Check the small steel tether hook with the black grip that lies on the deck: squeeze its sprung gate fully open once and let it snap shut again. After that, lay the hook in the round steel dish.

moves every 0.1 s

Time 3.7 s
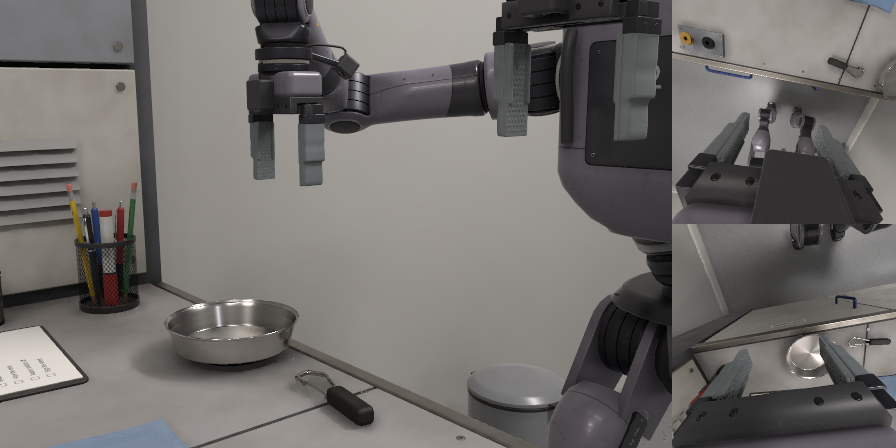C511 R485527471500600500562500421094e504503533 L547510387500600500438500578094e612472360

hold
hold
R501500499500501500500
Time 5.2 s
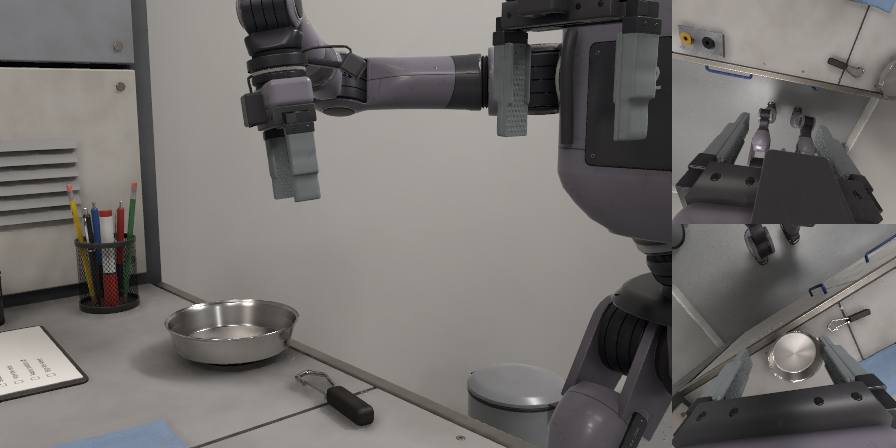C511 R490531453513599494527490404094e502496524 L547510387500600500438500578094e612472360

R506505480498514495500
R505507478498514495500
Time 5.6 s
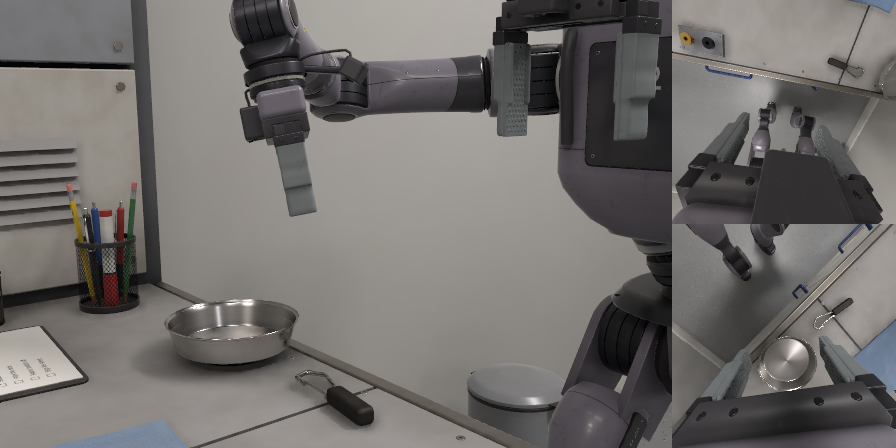C511 R492534443519597487504486401094e502498518 L547510387500600500438500578094e612472360

R506509478498516494500
R505508479498516495460
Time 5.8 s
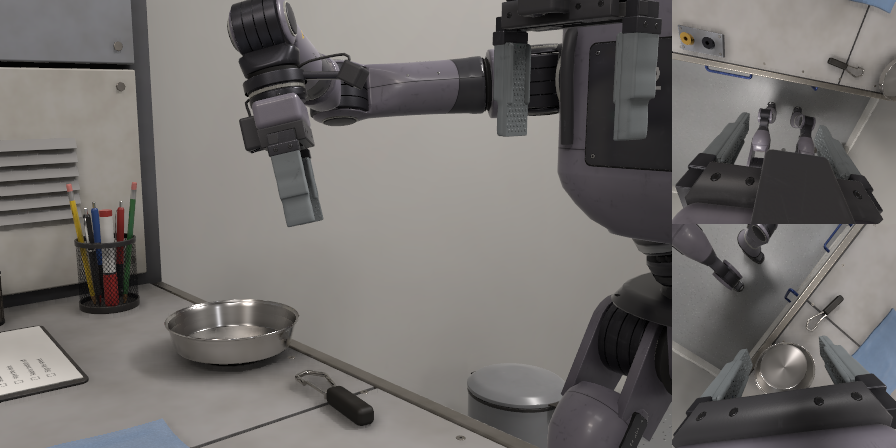C511 R493536438521596484491485401094e502500515 L547510387500600500438500578094e612472360

R505509480498516494460
R504509480498516494460
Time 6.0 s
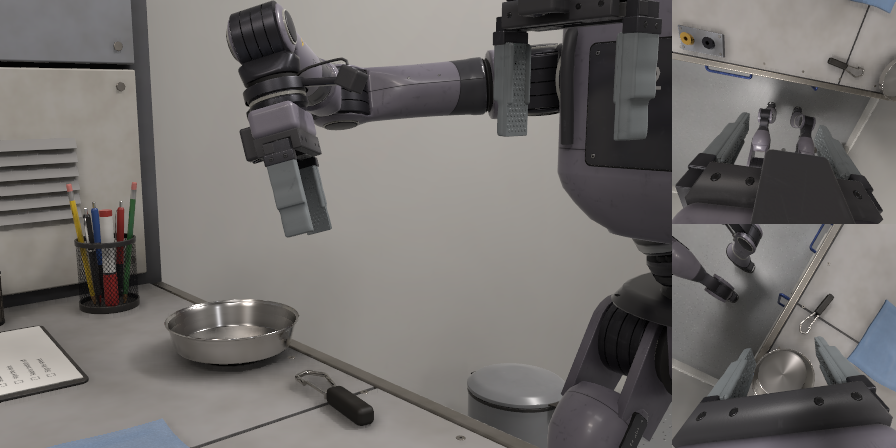C511 R494538434524595480478485404067e502501513 L547510387500600500438500578094e612472360

R504509480498516494460
R504510482498516494500
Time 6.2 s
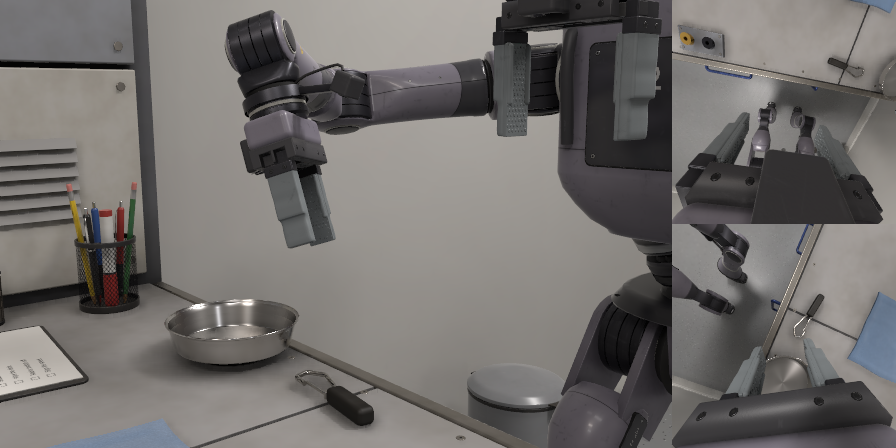C511 R495540429525594475466485407054e502503511 L547510387500600500438500578094e612472360

R504511483498516494500
R503512482498517495500
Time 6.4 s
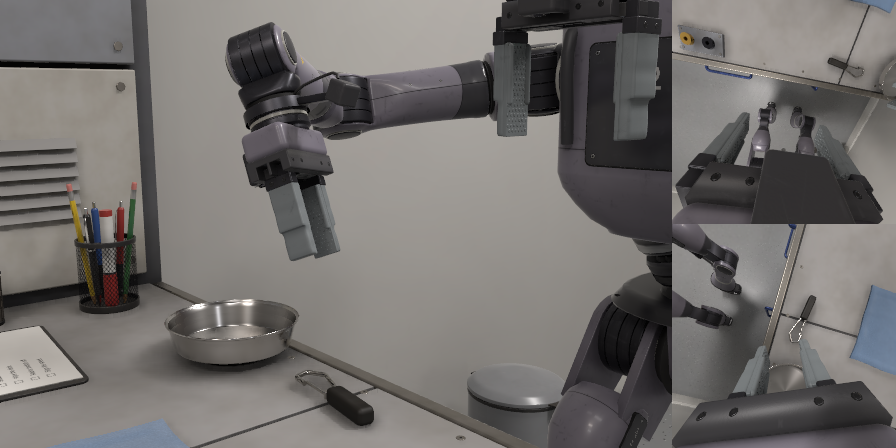C511 R496543426526592471454486413043e502504510 L547510387500600500438500578094e612472360

R503512483498516495500
R503511485498516494500
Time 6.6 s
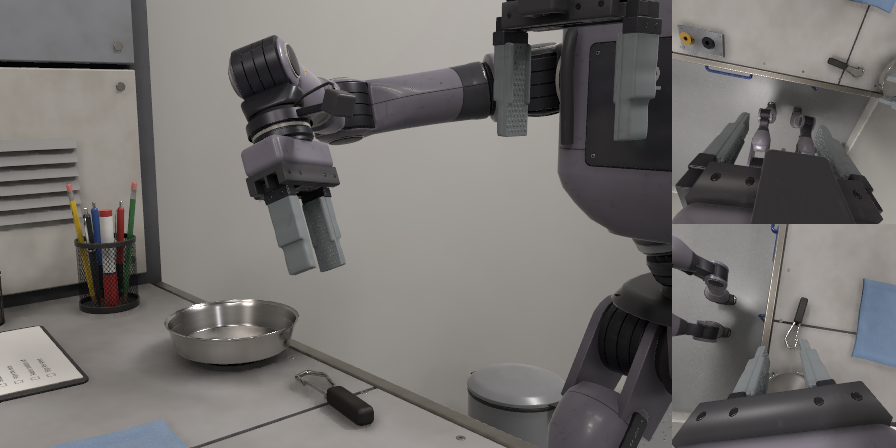C511 R497545422526591467443487419043e503506509 L547510387500600500438500578094e612472360

R502510486498516494500
R501511487498515495500
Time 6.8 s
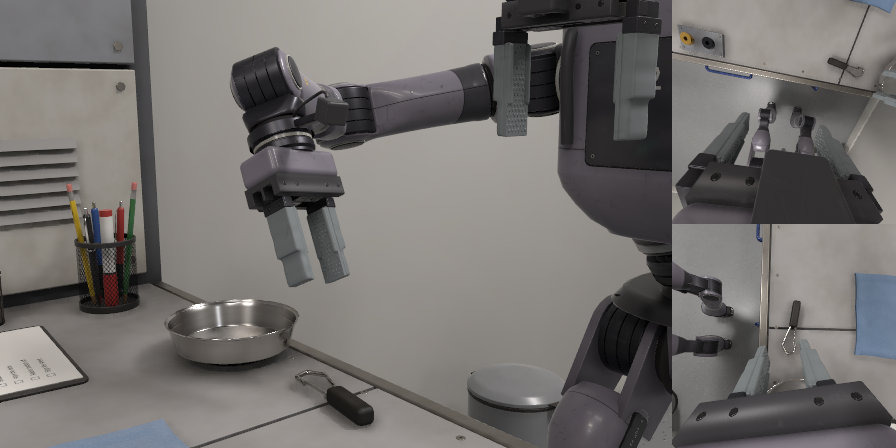C511 R497548419526589462433488427043e503508508 L547510387500600500438500578094e612472360

R501511488498514495500
R501511489498514495500
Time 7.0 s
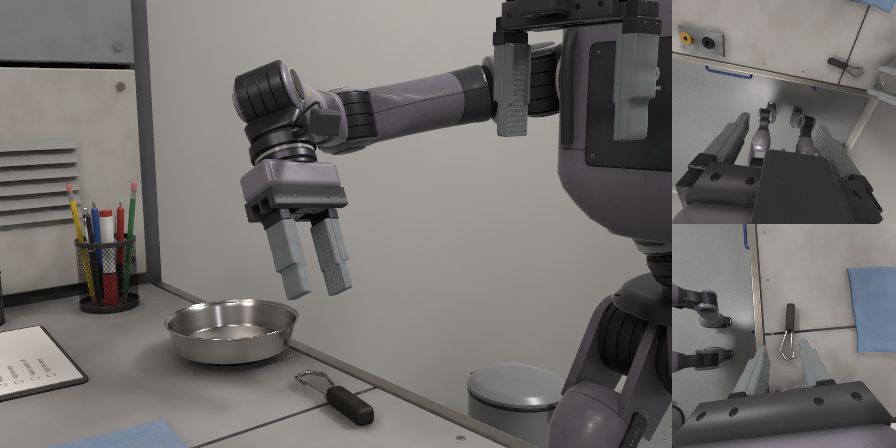C511 R497550416525587458425490435043e503510508 L547510387500600500438500578094e612472360

R501512490498514496500
R501511490498513496500
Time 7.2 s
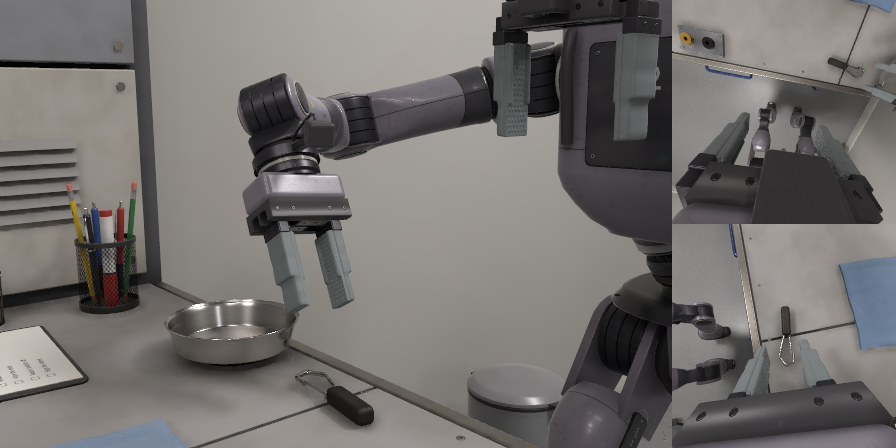C511 R498553414523586455418492443043e504512508 L547510387500600500438500578094e612472360

R501511491498512496500
R501510492499511496500
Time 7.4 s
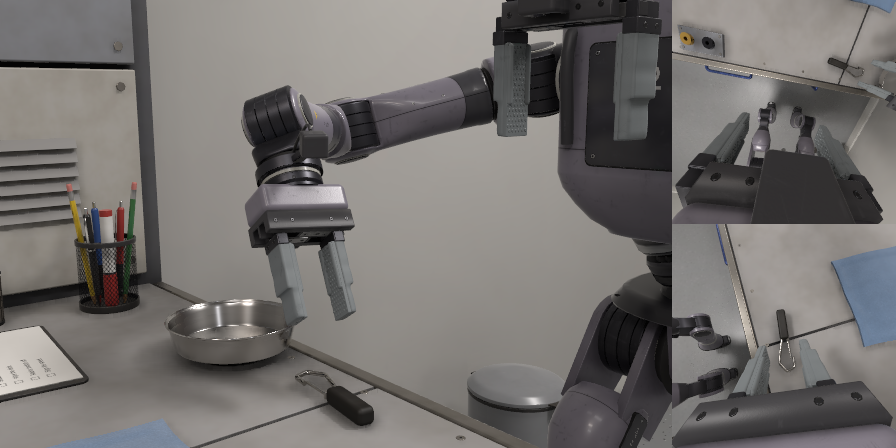C511 R498555412521585451413494451043e504513508 L547510387500600500438500578094e612472360

R502509494499510496500
R501508495499509496500
